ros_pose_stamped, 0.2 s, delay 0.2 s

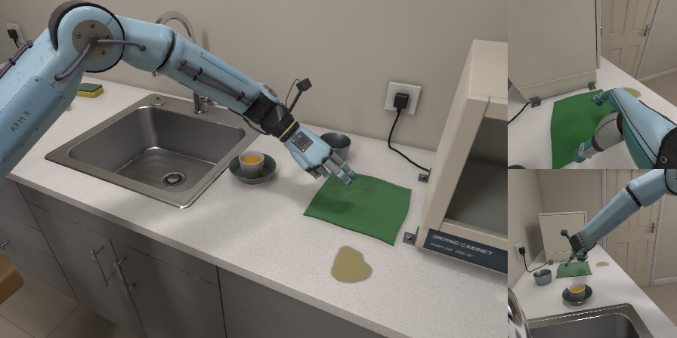R 832 -569 88, 48 -43 -77, -62 -78 5, 96, tips 15 -10 124, 24 104 125, 7 103 125, -10 40 66, -21 39 60. Camera 120 -733 600, 71 39 -59, 46 -89 -3
pose: {position: {x: 0.8325, y: -0.5690, z: 0.0882}, orientation: {x: 0.890, y: -0.301, z: 0.314, w: 0.134}}
gripper: {position: 0.0960}
thumb: {thumb_x: 0.0147, thumb_y: -0.0100, thumb_z: 0.1237}
index: {index_x: 0.0238, index_y: 0.1042, index_z: 0.1248}
middle: {middle_x: 0.0065, middle_y: 0.1029, middle_z: 0.1254}
ring: {ring_x: -0.0097, ring_y: 0.0400, ring_z: 0.0662}
little: {little_x: -0.0211, little_y: 0.0387, little_z: 0.0598}

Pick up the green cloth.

pose: {position: {x: 0.8383, y: -0.6328, z: 0.0397}, orientation: {x: 0.877, y: -0.332, z: 0.313, w: 0.153}}
gripper: {position: 0.0958}
thumb: {thumb_x: 0.0148, thumb_y: -0.0117, thumb_z: 0.1231}
index: {index_x: 0.0237, index_y: 0.1060, index_z: 0.1242}
middle: {middle_x: 0.0065, middle_y: 0.1058, middle_z: 0.1254}
ring: {ring_x: -0.0097, ring_y: 0.0405, ring_z: 0.0659}
little: {little_x: -0.0209, little_y: 0.0386, little_z: 0.0599}
